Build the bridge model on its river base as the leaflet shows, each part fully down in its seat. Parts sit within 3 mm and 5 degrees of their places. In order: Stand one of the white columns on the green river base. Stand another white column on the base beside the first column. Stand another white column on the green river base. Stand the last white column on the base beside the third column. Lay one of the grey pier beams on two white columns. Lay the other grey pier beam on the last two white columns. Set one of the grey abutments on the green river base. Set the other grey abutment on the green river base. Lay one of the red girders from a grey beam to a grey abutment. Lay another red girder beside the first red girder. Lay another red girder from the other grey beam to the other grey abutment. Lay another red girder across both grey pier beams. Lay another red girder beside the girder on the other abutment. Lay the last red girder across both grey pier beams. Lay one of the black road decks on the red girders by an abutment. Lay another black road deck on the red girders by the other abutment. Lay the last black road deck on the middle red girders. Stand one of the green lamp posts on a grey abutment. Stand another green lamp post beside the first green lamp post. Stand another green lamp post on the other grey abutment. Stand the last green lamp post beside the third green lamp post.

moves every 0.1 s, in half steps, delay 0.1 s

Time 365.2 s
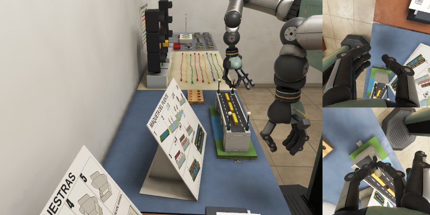C525 R579621566510599494582488444002t500489645i523591639m500509648r477583643e595521634 L575608410506600500400506497026t500522645i523479647m500479647r477479647e629522370

Rt500498500i500498501m500501500
Rt500494500i500500501m500505500r500501499
Rt500491500i500505496m500508499r500510494
Rt500489500i500506496m500510499r500515491
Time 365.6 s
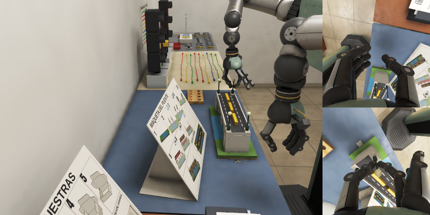C525 R579621566510599494582488444006t500487645i523589640m500511648r477583642e595522634 L575608410506600500400506497026t500522645i523479647m500479647r477479647e629522370

Rt500491500i500511491m500509500r500515490
Ri500508493m500506500r500510492
Rr500505496
Ri500504497r500503498
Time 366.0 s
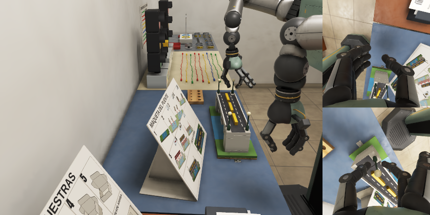C525 R579621566510599494582488444026t500477645i523598633m500521647r477597634e595522634 L575608410506600500400506497026t500522645i523479647m500479647r477479647e629522370

Rr500505495
Ri500501499
hold
hold
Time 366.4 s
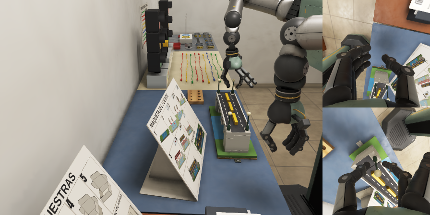C525 R579621566510599494582488444028t500476645i523602629m500522647r477601631e595522634 L575608410506600500400506497026t500522645i523479647m500479647r477479647e629522370

hold
R502494500
R500488500
R500478502
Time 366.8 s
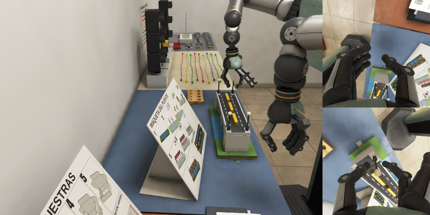C525 R579620566510599494582488444028t500476645i523602629m500522647r477602629e595521634 L575608410506600500400506497026t500522645i523479647m500479647r477479647e629522370

R502468502
R504460501
R504456499e510472498
R501456504
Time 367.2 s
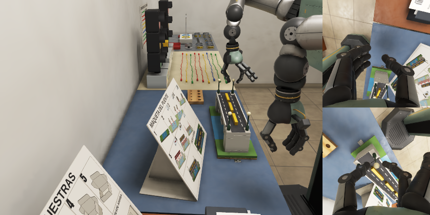C525 R579613566510599494582488444028t500476645i523602629m500522647r477602629e597519635 L575608410506600500400507497026t500522645i523479647m500479647r477479647e629522370

R498464514502498502500
R496472529503494504500
R493474546503492504500e533484519
R492480542503492504500e531480515
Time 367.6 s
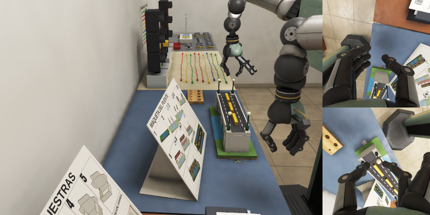C525 R578605571508600495584491446028t500476645i523602629m500522647r477602629e601514637 L575608410506600500400507497026t500522645i523479647m500479647r477479647e629522370

R497490521500496502500e513488504
hold
hold
hold
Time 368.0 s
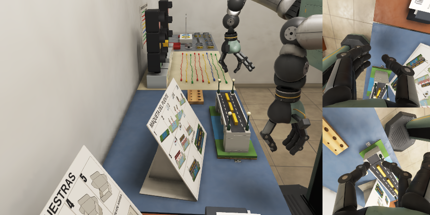C525 R577603575507600496585492448028t500476645i523602629m500522647r477602629e606512639 L575608411506600500400506497026t500522645i523479647m500479647r477479647e629521370

hold
R492500530500494502500t500499500m500501500 Lt500502500i500498500m500498500r500498500
R483500557502488502500t500496500m500505500 Lt500506500i500495500m500494500r500495500
R483502570503488504500t500492500m500508500 Lt500509500i500491500m500491500r500491500
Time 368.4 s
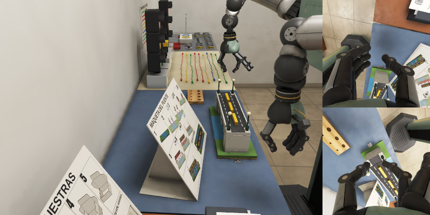C525 R575604579507600496587492451029t500476645i523602629m500522647r477602629e607513640 L575608410506600500400507497027t500523645i523478647m500479647r477478647e629521370

R482502568501488504500t500489500m500511500 Lt500511500i500489500m500489500r500489500
R478504566501486504500t500488500m500512500 Lt500512500i500488500m500488500r500488500
R476506565503486504500t500487500m500512500 Lt500513500i500488500m500488500r500488500
R473508563503486504500t500487500m500512500 Lt500513500i500488500m500488500r500488500
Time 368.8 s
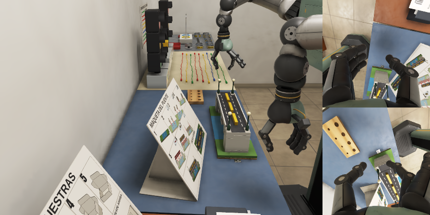C525 R570605594505600497592495460051t500466645i523602629m500534647r477602629e615518646 L575608411506600500400506497050t500534645i523467647m500467647r477467647e629521370

R473510561503486504500t500487500m500512500e515506508 Lt500513500i500488500m500488500r500488500
R473510561503486504500t500487500m500512500 Lt500513500i500488500m500488500r500488500
R473510561503486506500t500487499m500512499 Lt500513500i500488500m500488500r500488500
R476508554503486504500t500487499m500512499 Lt500513500i500488500m500488500r500487500
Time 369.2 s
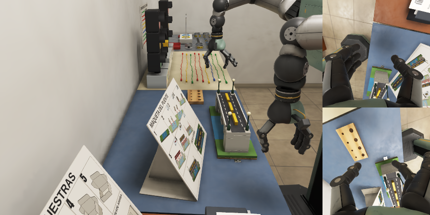C525 R563607607503600499595497470078t500452646i523602629m500548647r477602629e619521649 L575608411506600500400506497078t500548645i523453647m500453647r477453647e629521370

R481506546503488504500t500487500m500512500 Lt500512500i500488499m500488499r500487499
R487504532t500486500m500512500 Lt500513500i500488500m500488499r500488499
R493504521500496502500t500488500m500512500 Lt500513500i500489500m500488499r500488499
R498500510t500488500m500512500 Lt500511500i500489500m500491500r500492500
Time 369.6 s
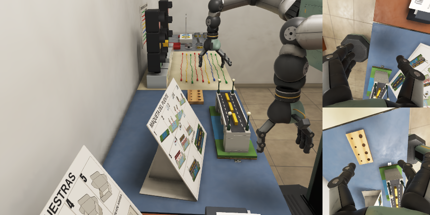C525 R559609617501600500597499477107t500437645i523602629m500562647r477602629e621523650 L575608411506600500400506497105t500562645i523438647m500439647r477438647e629521370

Rm500510500 Lt500512500i500493501m500493501r500493501
Lt500508500i500494500m500494501r500495501
Rt500497500 Li500496500m500495500r500495500
Rt500496500 Lt500502500
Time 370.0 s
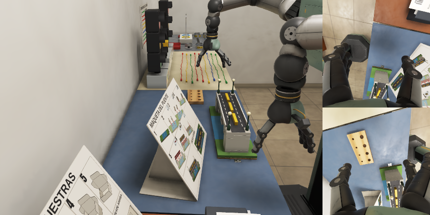C525 R558609617500600500598500478126t500428645i523602629m500574647r477602629e622523650 L575608411506600500400506497126t500574645i523428647m500428647r477429647e629521370

hold
Rt500498500 Lr500499500
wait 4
R502498498
L502500498
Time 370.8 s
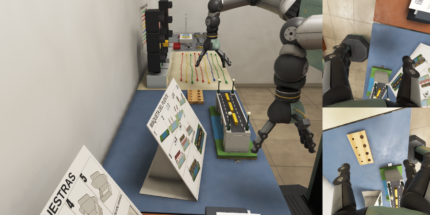C525 R558609617500600500598500478126t500424645i523602629m500574647r477602629e622523650 L575608411506600500400506497126t500576645i523426647m500427647r477426647e629521370

hold
hold
hold
hold
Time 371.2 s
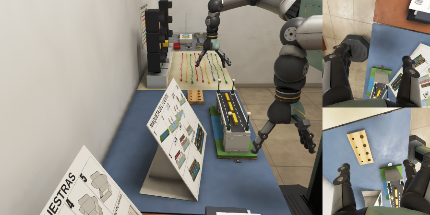C525 R558609617500600500598500478126t500424645i523602629m500574647r477602629e622523650 L575608410506600500400507497126t500576645i523426647m500427647r477426647e629522370

hold
hold
hold
hold
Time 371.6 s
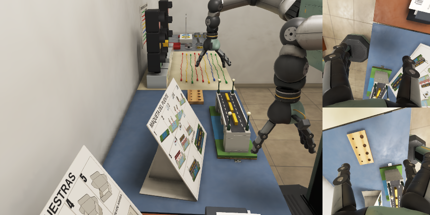C525 R558609617500600500598500478126t500424645i523602629m500574647r477602629e622523650 L575608410506600500400506497126t500576645i523426647m500427647r477426647e629522370

hold
hold
hold
hold
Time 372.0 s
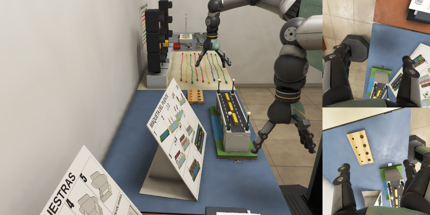C525 R558609617500600500598500478126t500424645i523602629m500574647r477602629e622523650 L575608410506600500400506497126t500576645i523426647m500427647r477426647e629522370

done
